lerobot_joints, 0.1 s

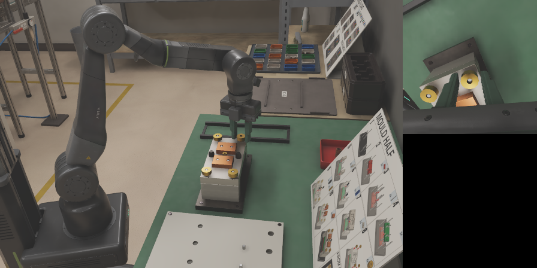R joints -11 28 77 0 75 -40, 556 32 99, 0 0 -100, 78 -62 0, 34. Torso joints 354. Camera 349 -964 742, 7 85 -53, 99 -13 -7
{"j1.pos": -11.2, "j2.pos": 27.7, "j3.pos": 77.2, "j4.pos": 0.2, "j5.pos": 74.8, "j6.pos": -40.5, "grip.pos": 31, "t1.pos": 354.0}

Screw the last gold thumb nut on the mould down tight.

{"j1.pos": -11.2, "j2.pos": 27.7, "j3.pos": 77.4, "j4.pos": 0.0, "j5.pos": 74.6, "j6.pos": -69.9, "grip.pos": 31, "t1.pos": 354.1}
